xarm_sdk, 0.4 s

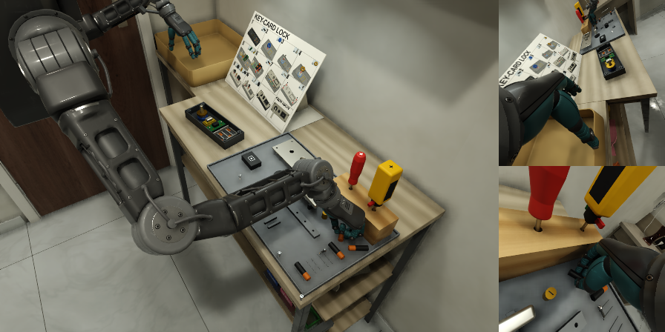R 510 -562 21, 0 0 -100, 61 -79 0, 9, tips 15 34 124, 24 58 125, 6 58 125, -10 40 64. L 473 336 153, 0 -1 -100, -42 91 -1, 96, tips 15 12 123, 21 -106 124, 4 -106 125, -13 -107 122. Base. Camera 33 -870 783, 37 60 -71, 85 -53 -1
right.set_servo_cartesian([510.0, -562.1, 21.4, -179.9, 0.0, 37.8])
right.set_gripper_position(83)
right.move_thumb(15.1, 33.6, 123.9)
right.move_index(23.7, 57.9, 125.1)
right.move_middle(6.2, 58.1, 125.1)
right.move_ring(-9.7, 40.0, 64.0)
left.set_servo_cartesian([473.4, 335.7, 153.0, -179.5, -0.1, -155.0])
left.set_gripper_position(850)
left.move_thumb(15.1, 12.0, 123.1)
left.move_index(21.1, -105.7, 124.2)
left.move_middle(4.0, -106.2, 125.3)
left.move_ring(-12.5, -106.9, 121.5)
base.move(0.0, 0.0, 0.0)

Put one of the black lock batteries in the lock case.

right.set_servo_cartesian([510.3, -562.1, 38.6, -179.9, 0.0, 37.8])
right.set_gripper_position(0)
right.move_thumb(15.9, 43.5, 121.3)
right.move_index(22.7, 52.4, 123.6)
right.move_middle(5.6, 54.0, 123.7)
right.move_ring(-9.7, 40.0, 60.2)
left.set_servo_cartesian([473.5, 335.3, 152.9, -179.5, -0.1, -155.0])
base.move(-0.1, 0.0, 0.0)
